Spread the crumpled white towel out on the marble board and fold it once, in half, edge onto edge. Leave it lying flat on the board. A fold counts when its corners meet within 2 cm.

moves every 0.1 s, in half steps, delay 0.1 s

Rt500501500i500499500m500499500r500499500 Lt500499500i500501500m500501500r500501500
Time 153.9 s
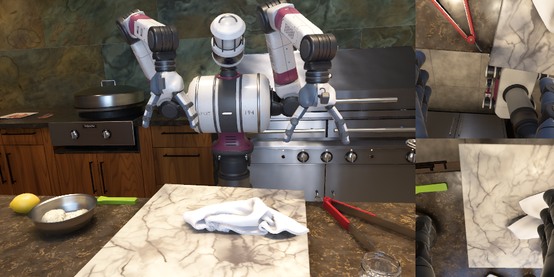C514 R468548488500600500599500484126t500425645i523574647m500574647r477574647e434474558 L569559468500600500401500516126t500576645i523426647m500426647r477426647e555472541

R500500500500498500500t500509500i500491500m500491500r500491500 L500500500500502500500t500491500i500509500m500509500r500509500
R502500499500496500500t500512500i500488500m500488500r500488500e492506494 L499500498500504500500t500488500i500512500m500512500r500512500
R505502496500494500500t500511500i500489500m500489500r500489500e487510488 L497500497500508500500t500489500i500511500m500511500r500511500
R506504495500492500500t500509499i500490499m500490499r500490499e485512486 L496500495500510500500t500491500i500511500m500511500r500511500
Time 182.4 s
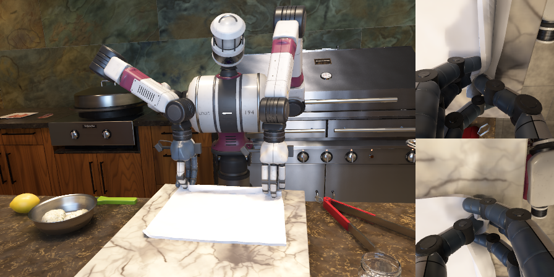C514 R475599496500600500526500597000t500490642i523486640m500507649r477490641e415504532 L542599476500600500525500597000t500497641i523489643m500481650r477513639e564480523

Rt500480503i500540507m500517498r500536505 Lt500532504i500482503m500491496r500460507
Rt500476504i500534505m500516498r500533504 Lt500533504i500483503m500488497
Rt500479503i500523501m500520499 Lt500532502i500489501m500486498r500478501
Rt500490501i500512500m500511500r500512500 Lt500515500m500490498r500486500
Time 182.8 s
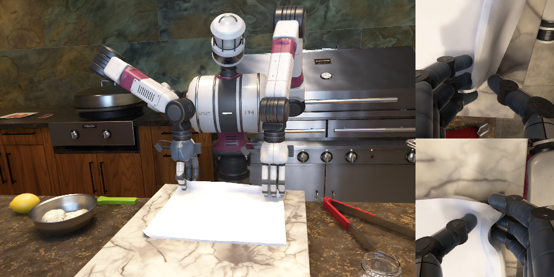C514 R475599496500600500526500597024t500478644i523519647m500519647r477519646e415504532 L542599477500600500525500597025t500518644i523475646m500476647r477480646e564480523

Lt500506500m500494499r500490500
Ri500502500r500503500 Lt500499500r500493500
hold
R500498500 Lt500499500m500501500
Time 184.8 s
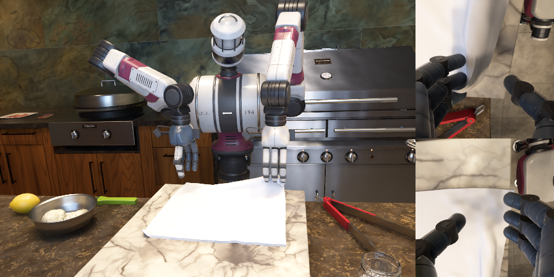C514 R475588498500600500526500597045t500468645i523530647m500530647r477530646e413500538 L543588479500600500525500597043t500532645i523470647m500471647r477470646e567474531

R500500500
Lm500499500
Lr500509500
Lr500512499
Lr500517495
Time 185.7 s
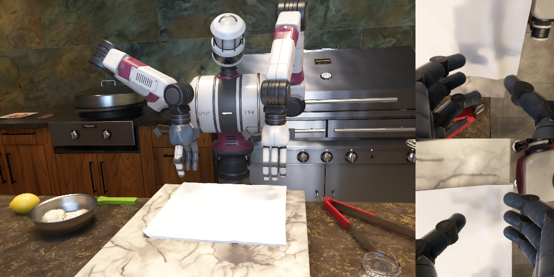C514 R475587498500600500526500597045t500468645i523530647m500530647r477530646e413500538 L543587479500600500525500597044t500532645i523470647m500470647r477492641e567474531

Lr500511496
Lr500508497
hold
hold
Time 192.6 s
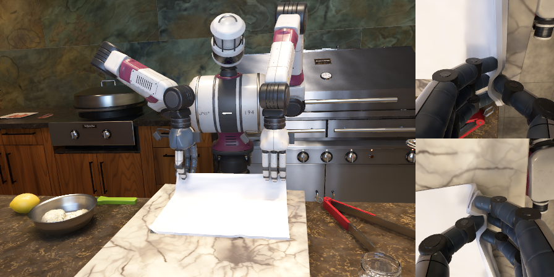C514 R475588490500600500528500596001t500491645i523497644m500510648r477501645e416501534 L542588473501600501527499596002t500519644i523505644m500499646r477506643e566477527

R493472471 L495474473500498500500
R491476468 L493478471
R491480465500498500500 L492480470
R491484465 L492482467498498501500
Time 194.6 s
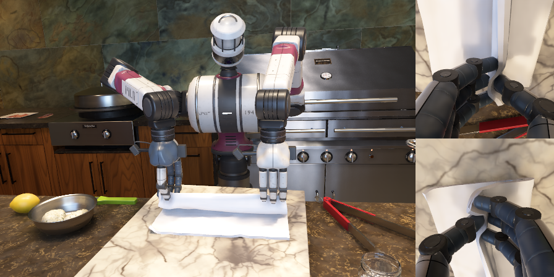C514 R467589453500600501520499598001t500491645i523497644m500510648r477500645e427515520 L534590439501600500520499598002t500519644i523505644m500499646r477506643e559497507

R495524486 L498522486
R495520488 L499518490
R496516490 L499514493
R499512493 L499510496
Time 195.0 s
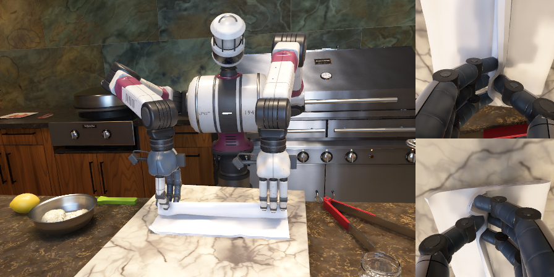C514 R466594450500600500520500598001t500491645i523497644m500510648r477500645e428518517 L534594436501600501519499598002t500519644i523505644m500499646r477506643e559501503

R499508496 L499508496
R499504498
hold
hold
R499502496500498500500 L500502497
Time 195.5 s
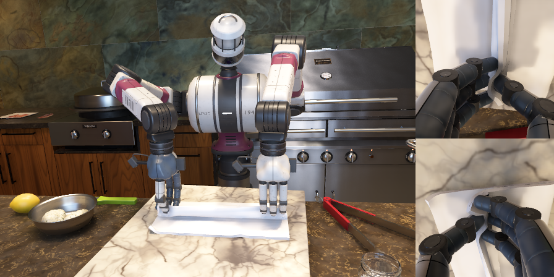C514 R466596449500600500520500598001t500491645i523497644m500510648r477500645e429520517 L533596436501600500519499598002t500519644i523505644m500499646r477506643e558503503

R499502493 L500504494
R496504490 L498506491
R497506487 L498506489
R497508487 L498506489
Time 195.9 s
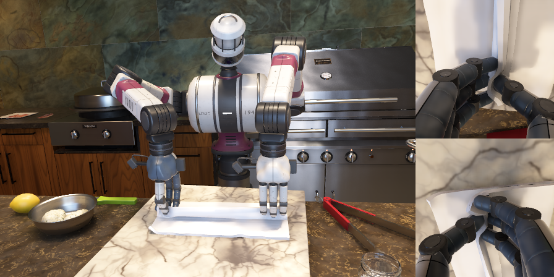C514 R466596448500600500520500598001t500491645i523497644m500510648r477500645e429521516 L533596435501600500519499598002t500519644i523505644m500499646r477506643e558504502

R497508487 L498506489
R498506489 L498504491
R498504491 L498504494
R499502496
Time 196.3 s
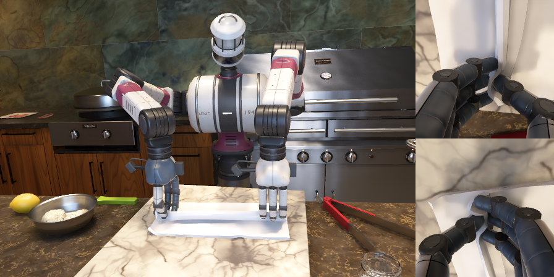C514 R465598445500600501520499598001t500491645i523497644m500510648r477500645e431523514 L532597432501600501519499598002t500519644i523505644m500499646r477506643e557507500

hold
hold
R499500493t500515492i500499499 L499500493i500502499m500508497
R497500487t500502498i500511503m500500499r500509502 L499500487t500498499i500489503m500495501r500487504
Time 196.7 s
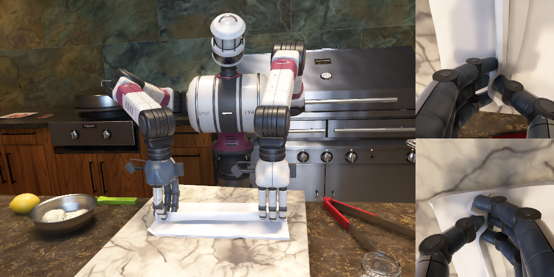C514 R465598444500600500520500598001t500491645i523497644m500510648r477500645e431523514 L532597432501600500519499598002t500519644i523505644m500499646r477506643e557507500

R498502486t500477502i500532505m500520501r500529504 L500502484t500517502i500466505m500473503r500465506
R497500487t500465502i500544504m500536500r500541503 L499502487t500531501i500453503m500459501r500452504
R499500490t500459500 L498500491t500533501i500455500m500457499r500455500
R499500493i500522499m500523498r500522499 L496500493t500523500
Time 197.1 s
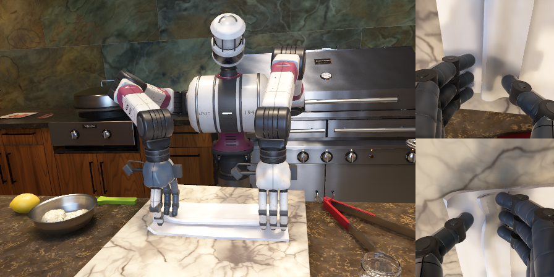C514 R464598442500600500520500598043t500471647i523529649m500532649r477529649e433525513 L532598429501600501519499598046t500535646i523472649m500472649r477472649e557510498

R500500494t500483498i500516498m500513498r500516498
L499500498
R500502500
hold
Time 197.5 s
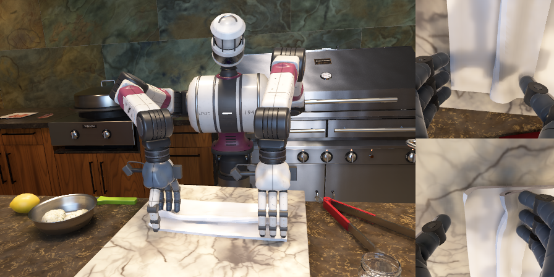C514 R464598441500600500520500598082t500449645i523548647m500549647r477548647e434526512 L532598428501600501519499598083t500551645i523451647m500450647r477451647e557511498

hold
hold
R500496500 L500498500
R500494500 L503496500
R500492503500502500500 L504494502500502500500
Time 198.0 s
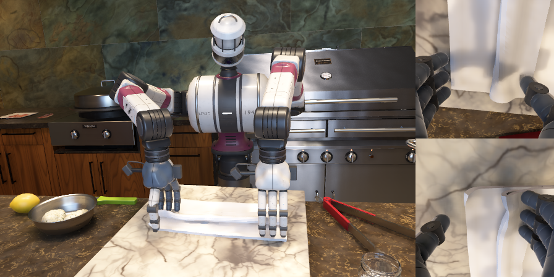C514 R464598441500600500520500598084t500449645i523550647m500550647r477550647e434526512 L532597428501600500519499598084t500552645i523451647m500450647r477450647e557511498

R501492504 L507494505
R501494507500502500500 L507494508500502500500
R504496510499504498500 L509498511500502500500
R505498514 L511500512500502500500
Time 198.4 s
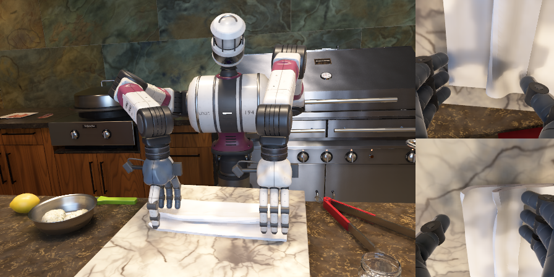C514 R464596442500600500521500598084t500449645i523550647m500550647r477550647e434524513 L533596429501600500520500598084t500552645i523451647m500450647r477450647e558509499

R507500517500502500500 L510500515500504500500
R507500517500502500500 L510500515
R506500516500502500500 L509500513500502500500
R502502511500502500500 L506502510500502500500
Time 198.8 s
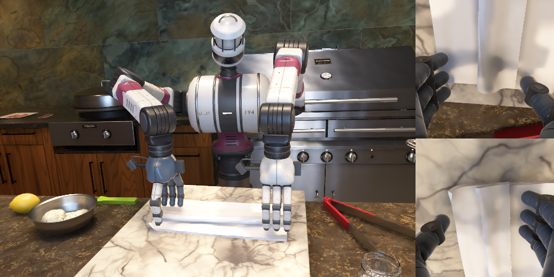C514 R466596445500600500523500597084t500448645i523550647m500550647r477550647e431522515 L535596432500600500522500597084t500552645i523451647m500450647r477450647e559506500

R504504507500502500500 L507504508
R502508506 L504510505500502500500
R501510504500502500500 L503512503
R500510500 L501510502
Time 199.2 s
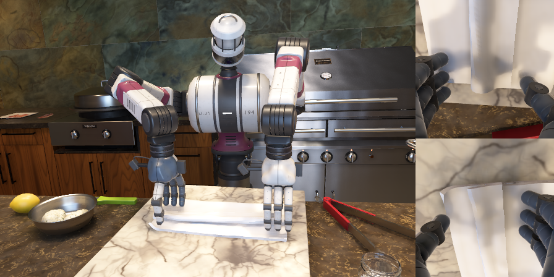C514 R466597447500600499524501597084t500448645i523550647m500550647r477550647e430521515 L536598434500600500524500597084t500552645i523451647m500450647r477450647e560504501

R500508500 L500508500
L500504500
hold
hold
R499500496 L499500496
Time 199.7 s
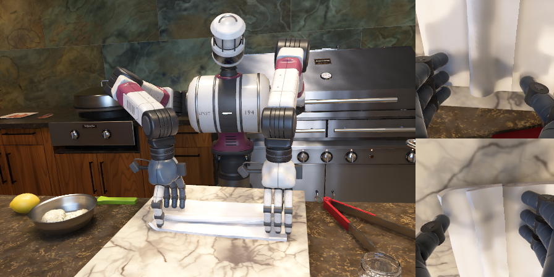C514 R466599447500600499525501597084t500448645i523550647m500550647r477550647e430522515 L536599434500600500524500597084t500552645i523451647m500450647r477450647e560505501

R498500491 L498500491497500500500
R498500486498500501500 L497500487
R497498481496500501500 L495498483496500501500
R496498477494500502500 L496498480496500501500
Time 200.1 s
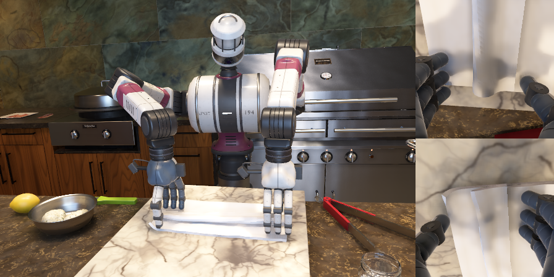C514 R466599445500600499525501597084t500448645i523550647m500550647r477550647e431523515 L536599432501600499524501597084t500552645i523451647m500450647r477450647e560506500

R496498477494500502500 L494498478496500501500
R494500478496500501500 L494498478496500501500
R494500478496500501500 L496498480494500502500
R493498477496500501500 L496498480494500502500
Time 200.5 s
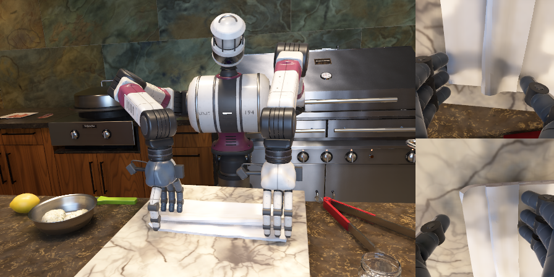C514 R465598441499600496525505597084t500448645i523550647m500550647r477550647e433524513 L535598428500600496524504597084t500552645i523451647m500450647r477450647e559508499

R496498477494500502500 L494498478496500501500
R494498478493500501500 L494498478496500501500
R494498478 L496498480496500501500
R495498483497500500500 L497498484496500501500
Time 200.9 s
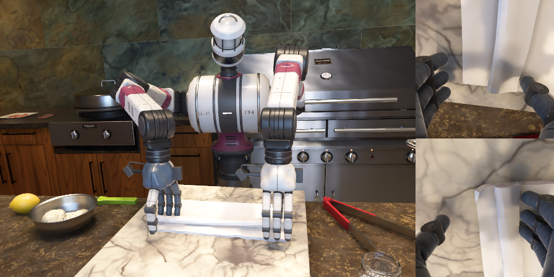C514 R464598436498600492525509597084t500448645i523550647m500550647r477550647e435525512 L534598423498600493524508597084t500552645i523451647m500450647r477450647e559511498

R498500489 L498500489
R498500494498500501500 L498500494497500500500
hold
hold
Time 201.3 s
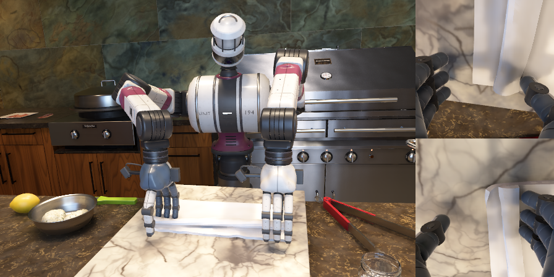C514 R463598433497600491525510596084t500448645i523550647m500550647r477550647e437527512 L533598420498600490524510597084t500552645i523451647m500450647r477450647e558512497

hold
hold
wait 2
R500498497 L500500497
R499498496497500500500 L499500493
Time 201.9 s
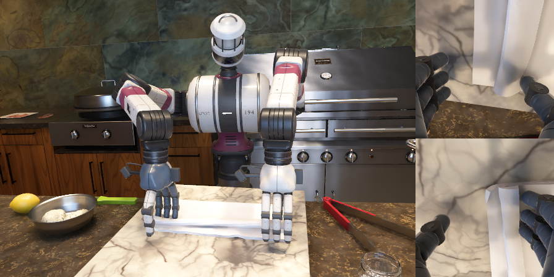C514 R463598433497599490525510596084t500448645i523550647m500550647r477550647e437527512 L533598420498599490524510597084t500552645i523451647m500450647r477450647e558512497

R499500493 L498500491498500501500
R498498491496500501500 L497498487496500501500
R498498489496500501500 L495498483496500501500
R495496486494500502500 L496498480496500501500
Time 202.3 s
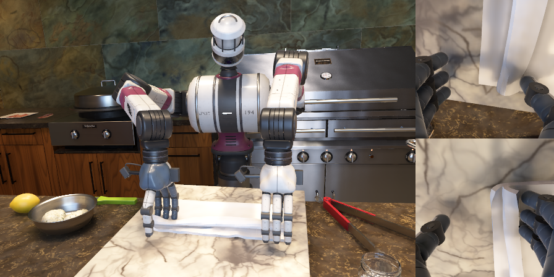C514 R463597431497599488525512596084t500448645i523550647m500550647r477550647e437527512 L532597418497599488524512596084t500552645i523451647m500450647r477450647e558513496

R495494483494500502500 L494494478493500501500
R495490483494500502500 L496490480493500501500
R497488484493500501500 L497488481494500502500
R497486484493500501500 L497486481494500502500
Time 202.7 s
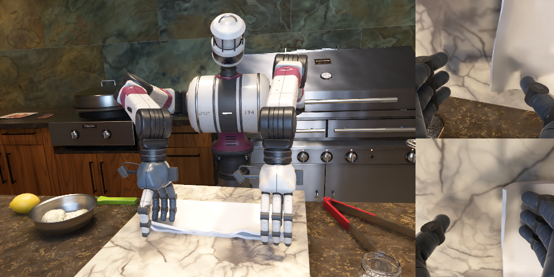C514 R461596428495599484525517595084t500448645i523550647m500550647r477550647e438527511 L531596414497599484523516596084t500552645i523451647m500450647r477450647e558516496

R497482487496500501500 L495484483494500502500
R499480490496500501500 L495480488493500501500
R500478494496500501500 L498478494
R499478498 L499476498
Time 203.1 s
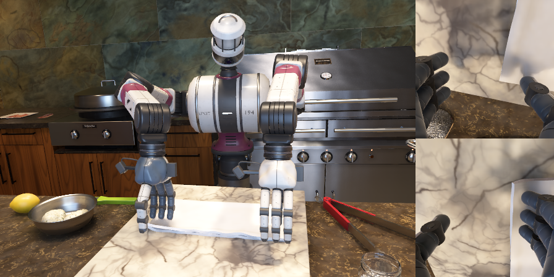C514 R461592425495598480524521595084t500448645i523550647m500550647r477550647e439526511 L530592410495598480523521595084t500552645i523451647m500450647r477450647e558516495

R500478500498500501500 L499478498498500501500
R500478500 L499478498
R501476502 L502476499
R500476500499500498500 L502476499
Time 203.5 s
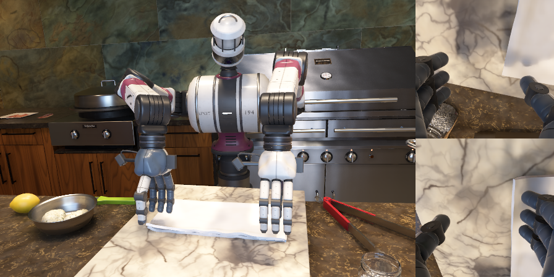C514 R461587425494598479524522595084t500448645i523550647m500550647r477550647e439523512 L530587410495598479523522595084t500552645i523451647m500450647r477450647e558514496

R500480500 L500480500
R498484501 L500484500
R500488500 L500488500
R500492500 L500492500
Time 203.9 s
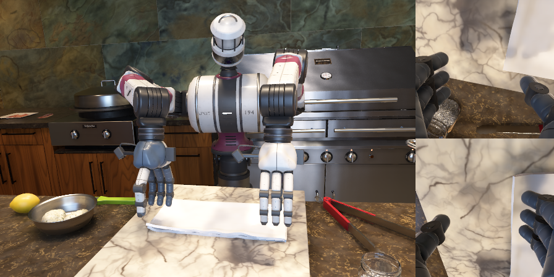C514 R461583425495598479524522594084t500448645i523550647m500550647r477550647e439521513 L530583410495598479523522595084t500552645i523451647m500450647r477450647e558513497

L500496500
R500498500
hold
R500500500498500501500
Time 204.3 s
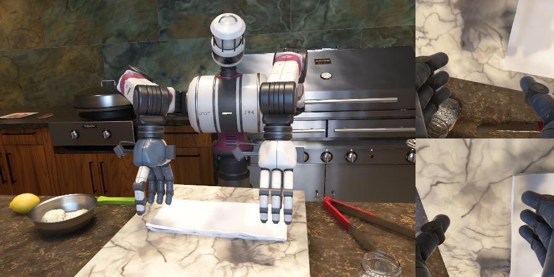C514 R461582425495598479524522594084t500448645i523550647m500550647r477550647e439521513 L530582410495598479523522595084t500552645i523451647m500450647r477450647e558512497

hold
hold
R498494504502500499500t500496500i500504500m500504500r500504500 L503492503t500503500i500496500m500496500r500496500
R496484511t500488500i500512500m500512500r500512500 L508484509t500512500i500487500m500488500r500488500
